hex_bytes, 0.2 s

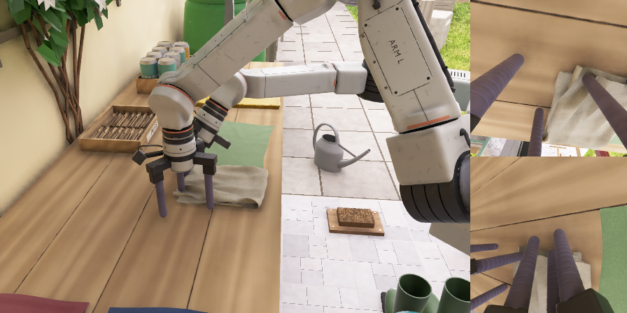R -149 531 836, -55 75 -37, -51 4 86, 28. L -119 538 706, 1 100 -5, -25 5 97, 102. Camera 1417, -1 51 86, 100 1 0

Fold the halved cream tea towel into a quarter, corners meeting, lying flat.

8017FF801800800800C0782378780C8008008001EE
